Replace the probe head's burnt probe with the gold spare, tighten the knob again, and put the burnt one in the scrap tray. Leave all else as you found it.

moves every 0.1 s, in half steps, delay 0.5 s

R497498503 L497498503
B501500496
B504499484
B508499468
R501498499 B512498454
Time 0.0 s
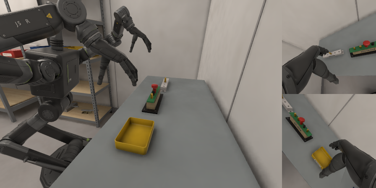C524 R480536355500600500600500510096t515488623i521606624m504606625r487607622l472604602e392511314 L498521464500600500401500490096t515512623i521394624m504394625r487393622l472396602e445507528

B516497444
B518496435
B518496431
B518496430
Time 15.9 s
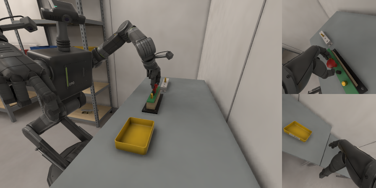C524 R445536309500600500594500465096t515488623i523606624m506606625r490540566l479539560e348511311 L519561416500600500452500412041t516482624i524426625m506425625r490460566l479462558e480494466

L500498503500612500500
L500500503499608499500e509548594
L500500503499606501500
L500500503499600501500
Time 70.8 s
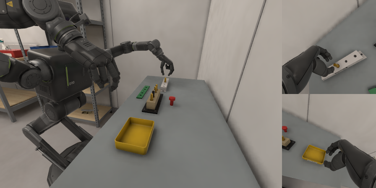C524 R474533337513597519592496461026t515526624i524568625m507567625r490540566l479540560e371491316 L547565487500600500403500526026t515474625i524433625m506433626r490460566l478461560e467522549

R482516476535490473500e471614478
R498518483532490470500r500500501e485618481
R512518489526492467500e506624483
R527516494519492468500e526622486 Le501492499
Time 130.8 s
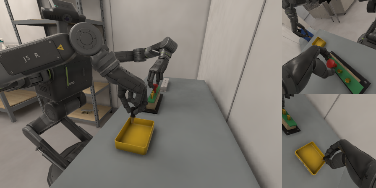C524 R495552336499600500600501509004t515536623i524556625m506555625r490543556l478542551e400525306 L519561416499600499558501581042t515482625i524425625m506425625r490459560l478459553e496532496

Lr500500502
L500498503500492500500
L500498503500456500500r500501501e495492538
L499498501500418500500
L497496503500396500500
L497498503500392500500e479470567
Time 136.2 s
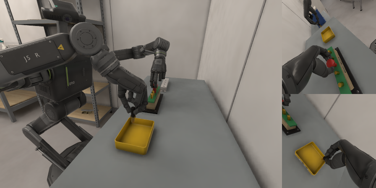C524 R495552336499600500600501509004t514536624i523556625m506555625r490543556l478542551e401525306 L519561416500600500531500595027t516474624i524432625m506432625r490457556l478458551e494528507

Lt499501500i500497500m500497500
Lt499506500i500495500m500495500r500500503l501502502
Lt499505500i499497500m500497500r500501504l500501503
L497498503500494500500t499503500i499498500r500502507l501502506
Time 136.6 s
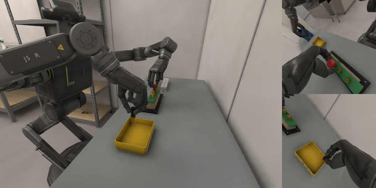C524 R495552336499600500600501509004t514536624i523556625m506555625r490543556l478542551e401525306 L519561416500600499558501581031t517477624i525431625m506431625r490457556l478458551e496531497

L498498504500456500500t499500500
L500498503500416500500r500499503l500500503e485488572
L498498504500394500500t500499500r500500502l500500502
L497496503500392500500r500500502l500500502
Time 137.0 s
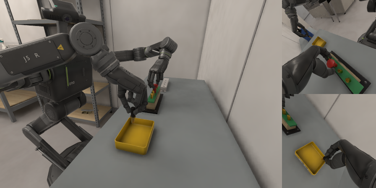C524 R495552336499600500600501509004t514536624i523556625m506555625r490543556l478542551e401525306 L519561416500600499558501581039t516481624i525426625m506426625r490458557l478459552e496531497

L499498501497396500500r500501502
L499498499497400500500e482454528
L497498500497402500500r500501501
L497496500500400500500
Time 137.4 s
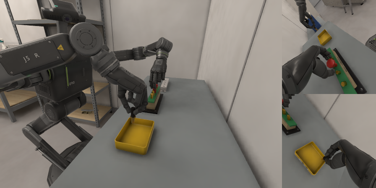C524 R495552336499600500600501509004t514536624i523556625m506555625r490543556l478542551e400525306 L519561416500600500525500597042t515482624i524426625m506425625r490458563l478460557e495530504

L499496501500398500500
L499496501500392500500e503454442
L499498501500388500500
L497498500500384500500e502454401
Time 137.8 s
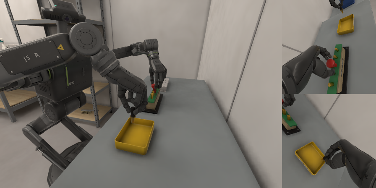C524 R495552336499600500600501509004t514536624i523556625m506555625r490543556l478542551e401525306 L519561416500600500457500590041t515482624i524426625m506425625r490459565l478461559e491523514

L497498500501382501500
L499496501501382501500
L497498503501384501500e484464385
L497500503503384503500e465444382
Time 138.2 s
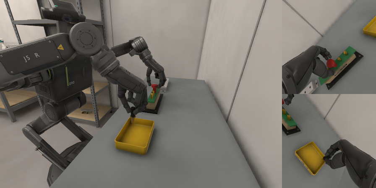C524 R495552336499600500600501509004t514536624i523556625m506555625r490543556l478542551e401525306 L519561416499600499409500540041t515482624i524426625m506425625r490460566l478461559e490514508

L497496503501382501500e463458389
L496496501501382501500
L499496501501384501500e482516412
L498500504501384501500e479516415
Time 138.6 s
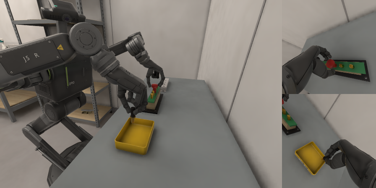C524 R495552336499600500600501509004t514536624i523556625m506555625r490543556l478542551e401525306 L519561416500600498407499463041t515482624i524426625m506425625r490460566l478461559e491507489

L498498504500394500500t500496500i500503500m501503500e474506420
L496496501500432500500t500491500i500508500m501509500
L497494500500472500500t500493499i500503500m500503499
L497498503500494500500t502477494i499511498m499511497r500499498l501500498e497504489
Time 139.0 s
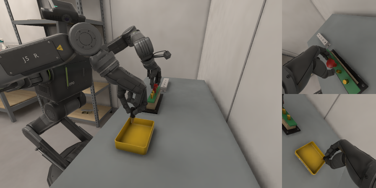C524 R495552335499600500600501509004t514536624i523556625m506555625r490543556l478542551e401526306 L519561416499600499462499408041t515482624i524426625m506425625r490460566l478461559e485501469

L500500503500498500500t504461484i498519494m499519492r500500497e496502490
L498498504500498500500t506452475i497526491m499524489l501500497e496500493
L498498504500508500500r500500497
L498498504500546500500t507452474i496527490m499525489r500500497l501500498e499484523
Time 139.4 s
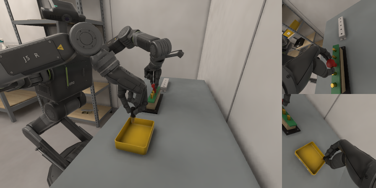C524 R495552336500600500600501509004t514536624i523556625m506555625r490543556l478542551e401525306 L519561416500600500521500402032t515477625i524430625m507430626r490460566l478461559e481502455

L498498504499588499500t507453475i496526490l500500498
L500498506499612499500t506457478i496524491m499523490r500500497l500500498
L501498504499616499500t505461482i496521493m500520492l500500498
L500500503500616500500t505465485i496518494m500517493r500499497l500499498
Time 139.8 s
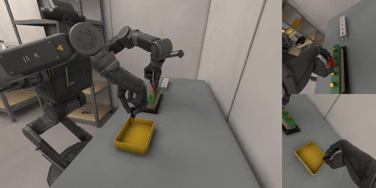C524 R495552335499600500600501509004t514536624i523556625m506555625r490543556l478542551e401525306 L519561416500600500522500403027t515473624i525431625m506431625r490460563l479460557e480502454

L500500503500618500500t504468488i497516495m501515495l500499498e515488594
Rt499510497i500495498 L501500501500618500500t504471489i497515495m500514495r500499498l500499498
L501500501499616499500t503472490i497514496m500513495r500499498
L501500501499616499500m500512495l500499499e511514611
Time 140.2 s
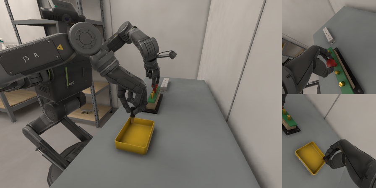C524 R495552336500600500600500509004t514536624i523556625m506555625r490543556l478542551e401525306 L519561416500600499464499407026t515474624i525432625m505432625r490460560l479460554e480496461

L501500501499616499500t503473491m500512496r500499499
L499500501499618499500t503470489i498515496m500513495r500498499e510540606
L499500501497614500500t504467488i498516495m500514495
L500500500499606501500t504466487i498517495m500515494
